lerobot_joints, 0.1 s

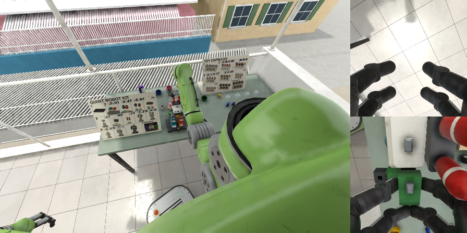R joints 20 -3 67 49 110 147 117, 495 -398 227, -5 -17 -98, 94 -35 1, 19, tips 19 -16 146, 18 19 147, -18 6 143, -18 -3 143. L joints 48 -28 69 66 130 134 31, 324 465 143, 0 1 -100, -62 78 1, 32, tips 18 24 147, 18 -24 147, -18 -24 146, -18 24 147. Torso joints 832. Base. Camera 94 -40 849, 48 -32 -82, -55 -84 0
{"right_j1.pos": 20.3, "right_j2.pos": -2.7, "right_j3.pos": 66.6, "right_j4.pos": 49.1, "right_j5.pos": 110.1, "right_j6.pos": 146.5, "right_j7.pos": 117.0, "right_grip.pos": 15, "right_thumb_x.pos": 19.3, "right_thumb_y.pos": -15.8, "right_thumb_z.pos": 146.3, "right_index_x.pos": 18.4, "right_index_y.pos": 19.3, "right_index_z.pos": 147.1, "right_middle_x.pos": -18.4, "right_middle_y.pos": 6.3, "right_middle_z.pos": 143.3, "right_ring_x.pos": -18.4, "right_ring_y.pos": -3.3, "right_ring_z.pos": 142.8, "left_j1.pos": 47.7, "left_j2.pos": -28.5, "left_j3.pos": 68.6, "left_j4.pos": 65.9, "left_j5.pos": 130.1, "left_j6.pos": 133.8, "left_j7.pos": 31.2, "left_grip.pos": 26, "left_thumb_x.pos": 18.4, "left_thumb_y.pos": 24.2, "left_thumb_z.pos": 146.9, "left_index_x.pos": 18.4, "left_index_y.pos": -24.3, "left_index_z.pos": 146.9, "left_middle_x.pos": -18.4, "left_middle_y.pos": -24.1, "left_middle_z.pos": 146.4, "left_ring_x.pos": -18.4, "left_ring_y.pos": 24.1, "left_ring_z.pos": 146.7, "t1.pos": 832.4, "forward.pos": 0.0, "left.pos": 0.0, "turn_left.pos": 0.0}

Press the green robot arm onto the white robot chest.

{"right_j1.pos": 20.1, "right_j2.pos": -3.1, "right_j3.pos": 64.1, "right_j4.pos": 51.3, "right_j5.pos": 111.7, "right_j6.pos": 144.3, "right_j7.pos": 118.4, "right_grip.pos": 4, "right_thumb_x.pos": 18.2, "right_thumb_y.pos": 12.6, "right_thumb_z.pos": 130.8, "right_index_x.pos": 17.4, "right_index_y.pos": -23.7, "right_index_z.pos": 122.1, "right_middle_x.pos": -18.4, "right_middle_y.pos": -22.4, "right_middle_z.pos": 124.2, "right_ring_x.pos": -18.4, "right_ring_y.pos": 24.4, "right_ring_z.pos": 123.7, "left_j1.pos": 47.6, "left_j2.pos": -28.5, "left_j3.pos": 68.6, "left_j4.pos": 65.9, "left_j5.pos": 130.1, "left_j6.pos": 133.8, "left_j7.pos": 31.2, "left_grip.pos": 25, "left_thumb_x.pos": 18.4, "left_thumb_y.pos": 23.4, "left_thumb_z.pos": 146.1, "left_index_x.pos": 18.4, "left_index_y.pos": -24.2, "left_index_z.pos": 147.0, "left_middle_x.pos": -18.4, "left_middle_y.pos": -24.2, "left_middle_z.pos": 146.3, "left_ring_x.pos": -18.4, "left_ring_y.pos": 23.4, "left_ring_z.pos": 146.9, "t1.pos": 832.4, "forward.pos": -0.2, "left.pos": 0.0, "turn_left.pos": 0.0}
